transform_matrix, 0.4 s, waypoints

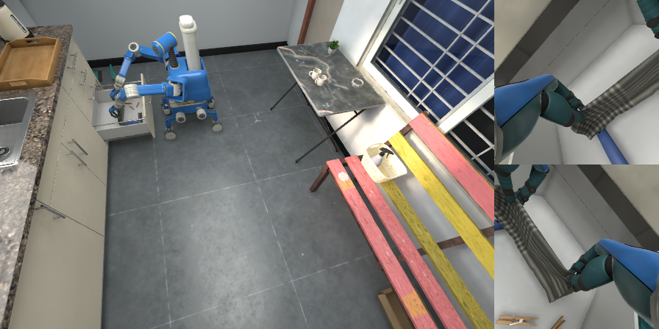R 658 -112 112, 0 0 -100, 96 27 0, 0, tips 17 37 125, 21 51 126, 4 47 126. L 660 90 112, 0 0 -100, -100 1 0, 0, tips 14 -36 125, 21 -51 126, 4 -51 126. Base. Camera 9 1825 1683, -20 -50 -84, -96 28 6
right matrix: -0.271 0.963 0.003 0.658 0.963 0.271 0.001 -0.112 0.000 0.003 -1.000 0.112; gripper: 0.000; thumb: 0.017 0.037 0.125; index: 0.021 0.051 0.126; middle: 0.004 0.047 0.126
left matrix: -0.007 -1.000 -0.001 0.660 -1.000 0.007 0.000 0.090 0.000 0.001 -1.000 0.112; gripper: 0.000; thumb: 0.014 -0.036 0.125; index: 0.021 -0.051 0.126; middle: 0.004 -0.051 0.126
base: 0.000 0.000 0.000

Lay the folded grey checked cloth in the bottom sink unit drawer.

right matrix: -0.271 0.962 -0.004 0.718 0.962 0.271 -0.002 -0.114 -0.001 -0.004 -1.000 0.059; thumb: 0.016 0.048 0.121; index: 0.021 0.045 0.123; middle: 0.005 0.043 0.124
left matrix: -0.007 -1.000 -0.001 0.719 -1.000 0.007 0.000 0.088 0.000 0.001 -1.000 0.058; thumb: 0.016 -0.048 0.121; index: 0.020 -0.043 0.123; middle: 0.004 -0.047 0.123
